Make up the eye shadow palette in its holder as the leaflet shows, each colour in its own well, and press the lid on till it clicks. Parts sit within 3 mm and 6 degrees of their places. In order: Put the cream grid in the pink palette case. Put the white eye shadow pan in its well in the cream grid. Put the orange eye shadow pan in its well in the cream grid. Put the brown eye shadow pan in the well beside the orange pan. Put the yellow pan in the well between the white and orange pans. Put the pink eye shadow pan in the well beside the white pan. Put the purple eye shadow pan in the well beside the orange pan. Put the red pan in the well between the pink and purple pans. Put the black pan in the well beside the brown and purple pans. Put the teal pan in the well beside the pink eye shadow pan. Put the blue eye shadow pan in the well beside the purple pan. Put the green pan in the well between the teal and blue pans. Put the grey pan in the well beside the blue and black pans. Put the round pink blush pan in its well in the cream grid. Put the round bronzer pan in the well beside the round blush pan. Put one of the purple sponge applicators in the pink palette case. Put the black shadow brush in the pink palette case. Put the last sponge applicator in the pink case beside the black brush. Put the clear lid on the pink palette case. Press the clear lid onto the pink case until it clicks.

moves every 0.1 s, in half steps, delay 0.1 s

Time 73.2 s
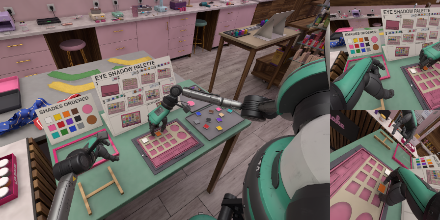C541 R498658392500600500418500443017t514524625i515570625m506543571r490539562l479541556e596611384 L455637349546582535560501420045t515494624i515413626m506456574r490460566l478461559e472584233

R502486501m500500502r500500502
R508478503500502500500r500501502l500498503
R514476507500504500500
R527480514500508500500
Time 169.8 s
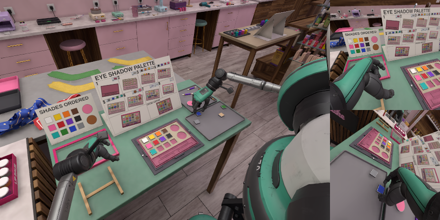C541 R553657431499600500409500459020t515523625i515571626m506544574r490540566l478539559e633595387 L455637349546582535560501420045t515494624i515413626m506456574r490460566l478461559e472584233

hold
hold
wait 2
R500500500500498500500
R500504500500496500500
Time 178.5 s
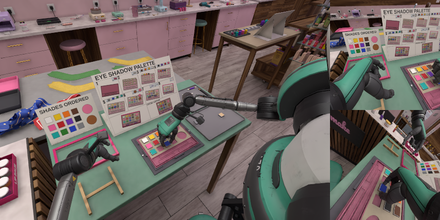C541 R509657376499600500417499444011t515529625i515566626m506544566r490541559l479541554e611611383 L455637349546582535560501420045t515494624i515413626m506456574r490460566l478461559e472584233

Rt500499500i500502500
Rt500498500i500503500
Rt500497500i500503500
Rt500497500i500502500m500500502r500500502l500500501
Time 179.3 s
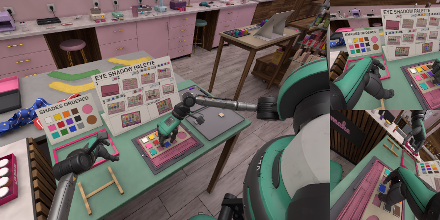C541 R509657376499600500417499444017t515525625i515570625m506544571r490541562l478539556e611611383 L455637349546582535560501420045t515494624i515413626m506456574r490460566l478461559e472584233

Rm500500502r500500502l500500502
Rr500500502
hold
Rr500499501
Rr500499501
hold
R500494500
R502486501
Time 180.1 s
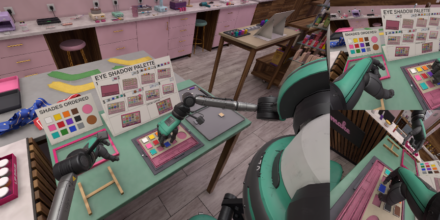C541 R509657376499600500417499444017t515525625i515570626m506543574r490540566l478539559e611611383 L455637349546582535560501420045t515494624i515413626m506456574r490460566l478461559e472584233

R507480505500502500500
R513480511500506500500
R521484518500512500500
R531492526500520500500
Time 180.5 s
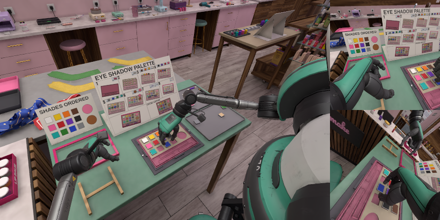C541 R510654377499600500416500446017t515525625i515570626m506543574r490540566l478539559e612610384 L455637349546582535560501420045t515494624i515413626m506456574r490460566l478461559e472584233

R543498535500526500500
R551500542500530500500
R554498545500534500500
R557498548501536498500
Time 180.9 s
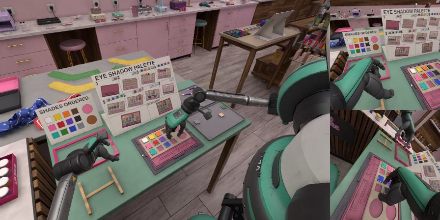C541 R517653382499600500409499458017t515525625i515570626m506543574r490540566l478539559e623605385 L455637349546582535560501420045t515494624i515413626m506456574r490460566l478461559e472584233

R559500549501536498500t500499500
R560500547500534500500e560472481
R560500547500534500500
R558500551501536498500
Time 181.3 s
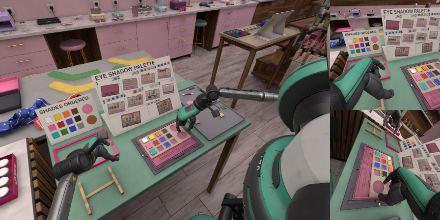C541 R530652393499600500401499486018t515524625i515570626m506543574r490540566l478539559e636598383 L455637349546582535560501420045t515494624i515413626m506456574r490460566l478461559e472584233

R556500550501536498500i500501500
R557500548501536498500
R558498546500536500500
R557498548500534500500
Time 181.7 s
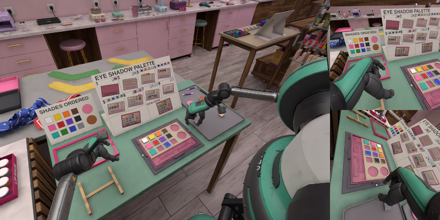C541 R541652403499600500400499508018t515524625i515570626m506543574r490540566l478539559e646596375 L455637349546582535560501420045t515494624i515413626m506456574r490460566l478461559e472584233

R556498550501534498500
R559498549501536498500
R559498549501536498500
R559500549501536498500
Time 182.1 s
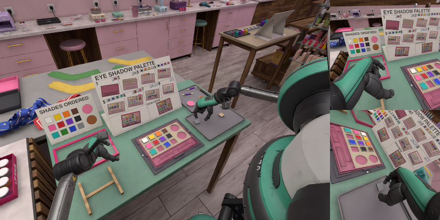C541 R554652414499600500407499536018t515524625i515571626m506543574r490540566l478539559e651598366 L455637349546582535560501420045t515494624i515413626m506456574r490460566l478461559e472584233

R557500548500536500500t500499500
R559500549500536500500
R561500550501536498500
R560500551501536498500
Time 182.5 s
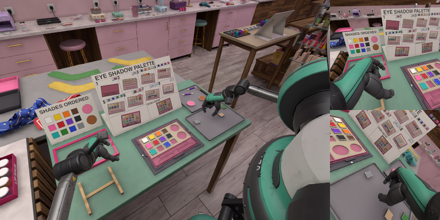C541 R567652424499600500419499559019t515523625i515571626m506543574r490540566l478539559e654600359 L455637349546582535560501420045t515494624i515413626m506456574r490460566l478461559e472584233

R558498551500536500500
R557498548500534500500
R556500546501534498500
R552500544501532498500
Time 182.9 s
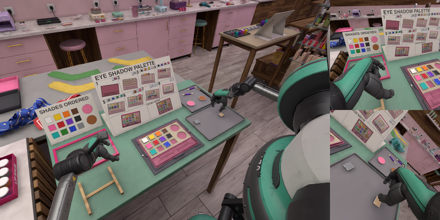C541 R579652434499600500436500577019t515523625i515571626m506543574r490540566l478539559e654602355 L455637349546582535560501420045t515494624i515413626m506456574r490460566l478461559e472584233

R547500540500530500500
R541502534500526500500
R535504527500522500500
R530506523501518498500
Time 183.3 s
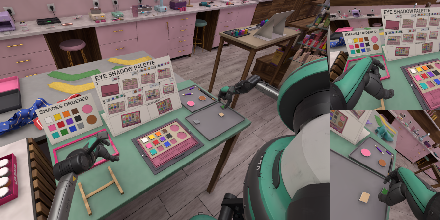C541 R589652443499600500454500589019t515523625i515571626m506543574r490540566l478539559e652604354 L455637349546582535560501420045t515494624i515413626m506456574r490460566l478461559e472584233

R519510518501512498500
R512518509501508498500
R506522502
R502520501
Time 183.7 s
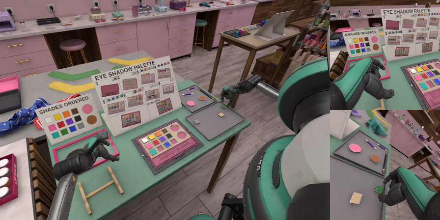C541 R594654446500600500463500593019t515523625i515571626m506543574r490540566l478539559e651606355 L455637349546582535560501420045t515494624i515413626m506456574r490460566l478461559e472584233

R500512500
R500506500
hold
hold
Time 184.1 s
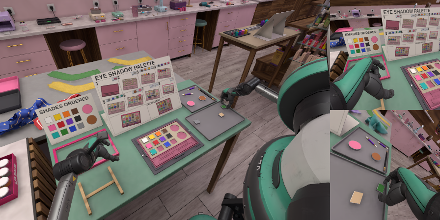C541 R594657447500600500464500593019t515523625i515571626m506543574r490540566l478539559e650606354 L455637349546582535560501420045t515494624i515413626m506456574r490460566l478461559e472584233

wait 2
R498500499
R496502501500498500500
R496502501500496500500
R497504501500496500500
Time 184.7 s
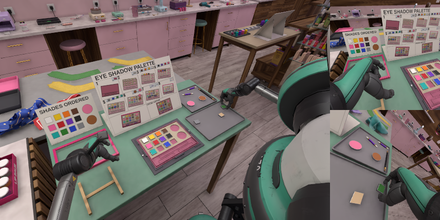C541 R593658447500600500463500593019t515523625i515571626m506543574r490540566l478539559e650607354 L455637349546582535560501420045t515494624i515413626m506456574r490460566l478461559e472584233

R500506500
R498506499499498502500
R500506500
R500508500
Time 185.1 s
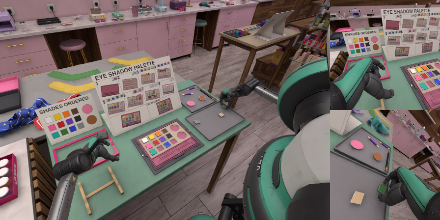C541 R593659447500600500461500592019t515523625i515571626m506543574r490540566l478539559e650606355 L455637349546582535560501420045t515494624i515413626m506456574r490460566l478461559e472584233

R500508500e502496501
R500508500e504496501
R502508501
R500500500
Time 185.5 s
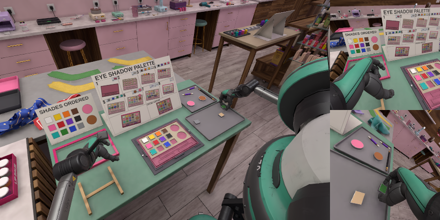C541 R593660447499600500461500592019t515523625i515570626m506543574r490540566l478539559e651606355 L455637349546582535560501420045t515494624i515413626m506456574r490460566l478461559e472584233

Ri499501500
Rt500499500
R502500501
Ri500501500
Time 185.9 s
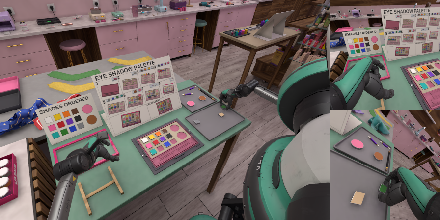C541 R593660447500600500461500592019t515523625i515570625m506543574r490540566l478539559e651606355 L455637349546582535560501420045t515494624i515413626m506456574r490460566l478461559e472584233

Ri500501500
Rt500502500i500499500
Rt500506500i500495500
hold
Rt500505500i500494500
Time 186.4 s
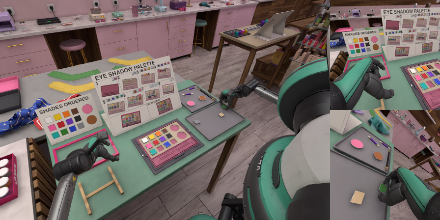C541 R593660447500600500461500592018t515524625i515570626m506543574r490540566l478539559e651606355 L455637349546582535560501420045t515494624i515413626m506456574r490460566l478461559e472584233

Rt500505500i500494500
Rt500505500i500494500
Rt500504499i500495499r500500499
Rt500505498i501493498m500500497r500500497l501501498
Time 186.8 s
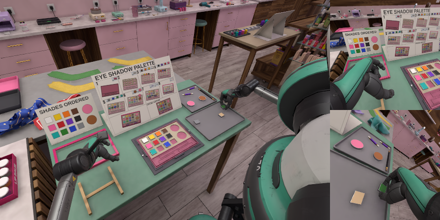C541 R593660447500600500461500592012t515528625i515566626m506543574r490540566l478539559e651606355 L455637349546582535560501420045t515494624i515413626m506456574r490460566l478461559e472584233

hold
Rt501509498i502491498m500500497r500500497l501500497
Rt501510498i501492498m500500497r500500497l500500498
hold
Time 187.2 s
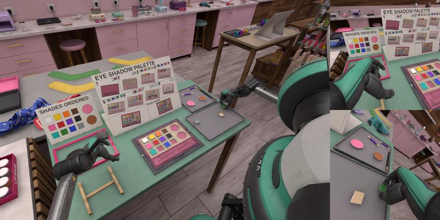C541 R593660447500600500461500592011t515528624i515565626m506544571r490540563l479539556e651606355 L455637349546582535560501420045t515494624i515413626m506456574r490460566l478461559e472584233

Rt501509498m500500497r500501498l500501498
hold
R501494498
R501486498m500500498r500501498
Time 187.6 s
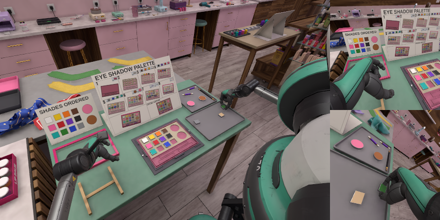C541 R593660447500600500461500592011t515529625i515565626m506544568r490541560l479540554e651606355 L455637349546582535560501420045t515494624i515413626m506456574r490460566l478461559e472584233

R501476498
R499470497
R492470493500496500500
R482474485500490500500
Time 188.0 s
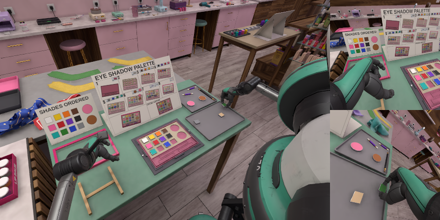C541 R593655446500600500461500592011t515529625i515565626m507544566r490542559l479540554e652605355 L455637349546582535560501420045t515494624i515413626m506456574r490460566l478461559e472584233

R471482475500482500500
R457492465500476500500
R445498457500470500500
R439498450500466500500
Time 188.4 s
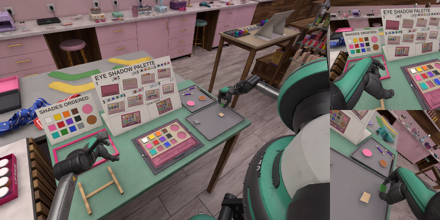C541 R586652441500600500449500586011t515529625i515565626m507544566r490542559l479540554e653604355 L455637349546582535560501420045t515494624i515413626m506456574r490460566l478461559e472584233

R434498447500464500500
R436500447500464500500
R436500447500464500500
R436500447499466502500e498486523
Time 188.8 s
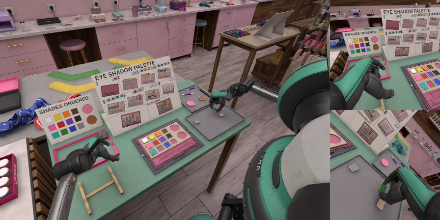C541 R573652430500600501429500570011t515529625i515565626m507544566r490542559l479540554e653602357 L455637349546582535560501420045t515494624i515413626m506456574r490460566l478461559e472584233

R436498447499466502500
R436498447498464499500
R436498447500464500500 L500500500
R434498447499464502500
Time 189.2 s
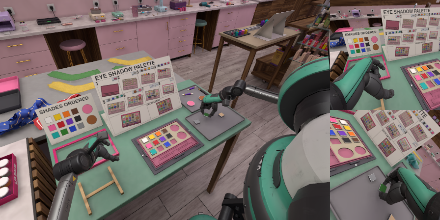C541 R559652419501600500413500550011t515529625i515565626m507544566r490542559l479540554e652600362 L455637349546582535560501420045t515494624i515413626m506456574r490460566l478461559e472584233

R435500445499464502500
R437500443499464502500
R437500443500464500500
R437498443498466499500
